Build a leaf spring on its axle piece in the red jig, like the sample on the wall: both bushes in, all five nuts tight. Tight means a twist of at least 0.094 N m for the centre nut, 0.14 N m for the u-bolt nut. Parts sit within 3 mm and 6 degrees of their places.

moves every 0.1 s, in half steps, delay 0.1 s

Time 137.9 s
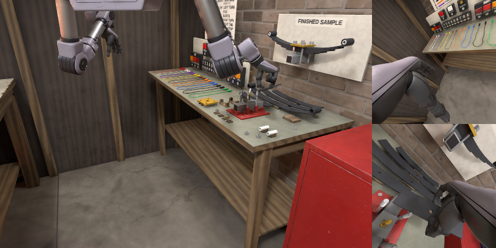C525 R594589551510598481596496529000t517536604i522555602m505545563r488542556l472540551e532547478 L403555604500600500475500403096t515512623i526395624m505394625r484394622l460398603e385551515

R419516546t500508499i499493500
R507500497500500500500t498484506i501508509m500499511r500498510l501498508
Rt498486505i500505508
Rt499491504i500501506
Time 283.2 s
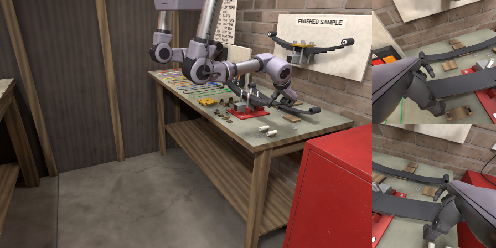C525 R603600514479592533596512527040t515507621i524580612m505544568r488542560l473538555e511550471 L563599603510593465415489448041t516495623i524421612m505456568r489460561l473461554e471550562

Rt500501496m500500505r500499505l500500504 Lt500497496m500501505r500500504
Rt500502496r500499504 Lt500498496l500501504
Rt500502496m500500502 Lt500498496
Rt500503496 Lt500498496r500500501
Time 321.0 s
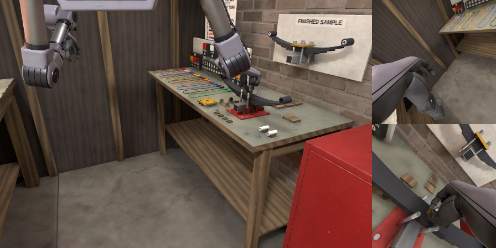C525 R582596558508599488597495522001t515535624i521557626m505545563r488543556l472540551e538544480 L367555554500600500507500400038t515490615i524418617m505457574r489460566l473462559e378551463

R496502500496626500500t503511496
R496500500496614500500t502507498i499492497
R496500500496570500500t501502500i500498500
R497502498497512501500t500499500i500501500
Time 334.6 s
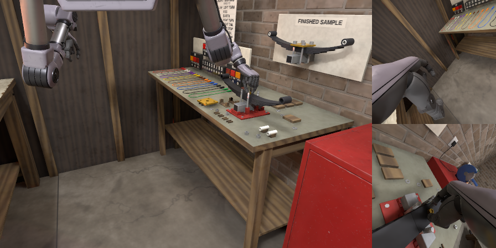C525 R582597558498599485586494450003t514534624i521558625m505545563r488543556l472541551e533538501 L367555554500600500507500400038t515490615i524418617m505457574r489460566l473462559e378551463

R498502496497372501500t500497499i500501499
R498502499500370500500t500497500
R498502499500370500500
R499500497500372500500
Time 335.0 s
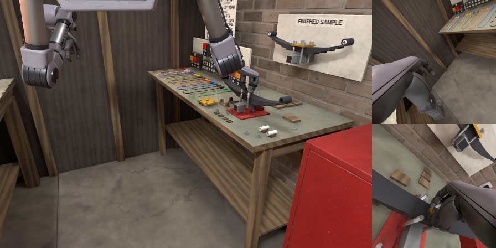C525 R582597558512599489590494543006t514532623i522560624m505545563r488543556l472541551e543543468 L367555554500600500507500400038t515490615i524418617m505457574r489460566l473462559e378551463

R499500497501374503500
R500500496501382503500
R504500498501394503500
R503500499502406501500
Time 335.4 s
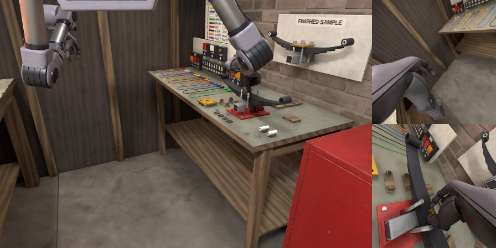C525 R582597558516599501527495596007t514531623i522560624m505545563r488543556l472541551e562530455 L367555554500600500507500400038t515490615i524418617m505457574r489460566l473462559e378551463

R504500498502416501500m500500501r500499501l500500501
R504502498501426503500
R503502499499432502500t500498501i500504501m500499504r500498503l500499503
R503502499499432502500t501500502i500500501m500499511r500497510l501497508
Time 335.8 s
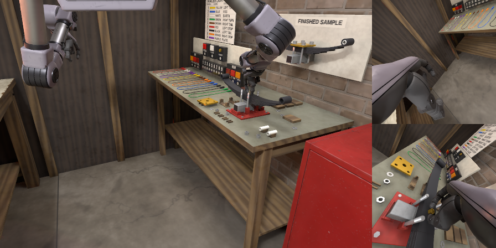C525 R583597559513599510470495595006t514532623i522560624m505545563r488543557l472541552e573518458 L367555554500600500507500400038t515490615i524418617m505457574r489460566l473462559e378551463

R501502498499428502500t501501502i500499501
R499502497501426503500t500502501
R497502498501432503500t499503500i499496500
R497502501501456503500t500506498i500493497r500500499
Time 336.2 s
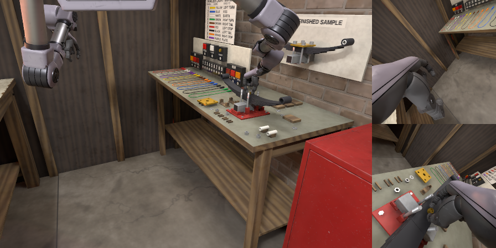C525 R583597558507599514428495570004t516534624i522561626m505544574r489540566l473537559e575516469 L367555554500600500507500400038t515490615i524418617m505457574r489460566l473462559e378551463

R497502501501480503500t502518493i499481492m500500497r500500497l500500498
Rt503524490i498477489
Rt504528487i498475487m500500497r500500497l500500497
Rt506529486i498473485m500500497r500500497
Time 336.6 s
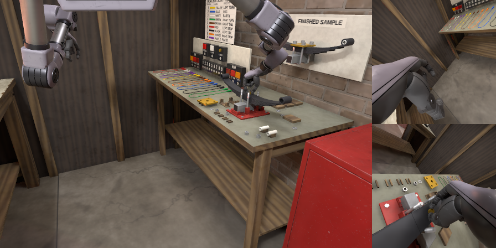C525 R582597558504599515419494559000t514536623i521557624m505544572r489540564l473538558e574517471 L367555554500600500507500400038t515490615i524418617m505457574r489460566l473462559e378551463

Rt507530486i498472485m500500497l500500498
Rt507522491i498479490m500500497r500500497l500500498
Rt507514495i499487495m500500497r500500497l500500498
R499500502500502500500t507509498i500493498m500500497l500500498
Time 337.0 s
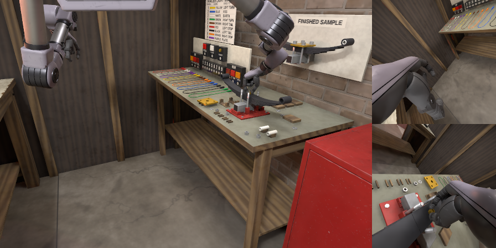C525 R582597558504599515419494559000t512536623i521556624m505544568r489540560l473538555e574517471 L367555554500600500507500400038t515490615i524418617m505457574r489460566l473462559e378551463

R502500501498524499500t506508498i500494498m500500497r500501497l500501498
R500502500498552499500t504510497i499493497m500500497l500501498
R499502497500568500500t503511496i499491496m500500497l500501498
R499502497503570499500t503513496i499488495m500501498r500501499
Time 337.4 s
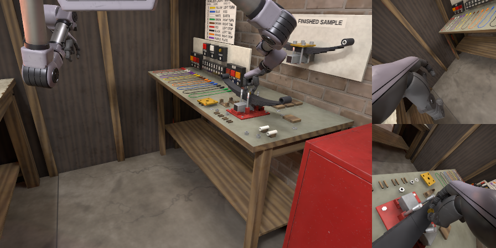C525 R583597559507599513431495572000t515536624i521558625m505544565r488541557l473538553e576516467 L367555554500600500507500400038t515490615i524418617m505457574r489460566l473462559e378551463

R498502499503570499500t504517494i499483493r500502499l500501499
R497502501501568498500t504524490i498476488
R497502501501568498500t505526488i498474486l500501499
R497502501501576498500i498475487
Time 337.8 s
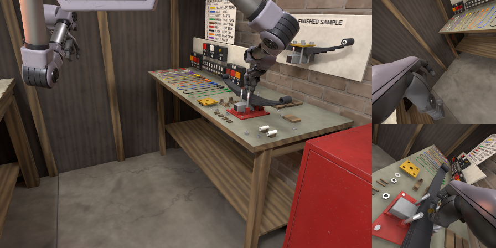C525 R582597558513599508478495597000t514537623i521557625m505545563r488543556l472539551e570522456 L367555554500600500507500400038t515490615i524418617m505457574r489460566l473462559e378551463

R499502502501588498500t507525489i498476488
R500500500501596498500l500501500
R500500500501610498500t508523490i498477489
R502502501499622497500t508522491i498479490
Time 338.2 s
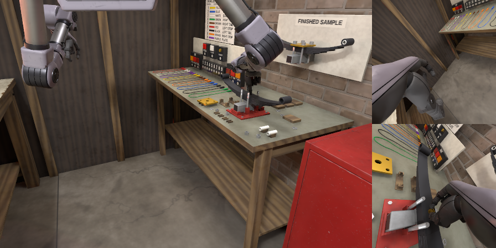C525 R582597558515599500539495592000t513537623i521557624m505545563r488543556l472540551e556536457 L367555554500600500507500400038t515490615i524418617m505457574r489460566l473462559e378551463

R500502500498628496500t507521492i498480491
R499500497497626498500t507520492i498481491
R498502499497626498500t507516494i499484493
R498502499497626498500
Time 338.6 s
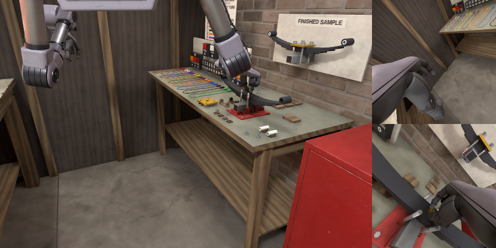C525 R582597558510599490593495537000t514537623i521558625m505545563r488543556l472541551e541544472 L367555554500600500507500400038t515490615i524418617m505457574r489460566l473462559e378551463

R498502499496628500500
R498502499496618500500t504513496i499487495
R497500498496576500500t501504499i500495499
R497500498496524500500t499500500i500501500
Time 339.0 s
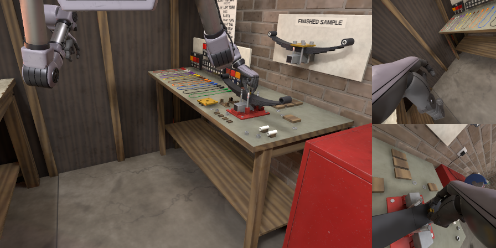C525 R582597558497599486584495446000t516536624i521558625m505545563r488543556l472541551e533537504 L367555554500600500507500400038t515490615i524418617m505457574r489460566l473462559e378551463

R498502496497458501500t500499500
R498504496499406502500
R497504493498380499500t500499500i500500499
R500502496498376499500t500497500i500502500
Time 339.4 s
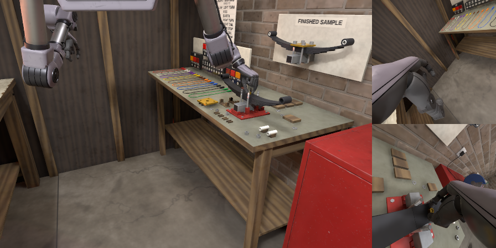C525 R582597558501599485595495470003t515535624i522560625m505545563r488543556l472541551e534541495 L367555554500600500507500400038t515490615i524418617m505457574r489460566l473462559e378551463

R500502496500372500500t499497500
R503504495500370500500t499497500i500501500
R502504494500374500500t499498500i500499500
R500502496502374501500t499498500
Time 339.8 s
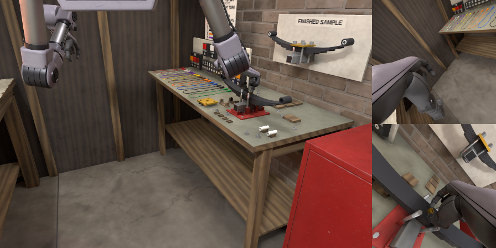C525 R582597558515599492576494565006t515533623i522562625m505545563r488543556l472541551e549540462 L367555554500600500507500400038t515490615i524418617m505457574r489460566l473462559e378551463

R499502494501386503500t499497500
R500502496501394503500
R500500500502406501500t500499500
R501500498502418501500
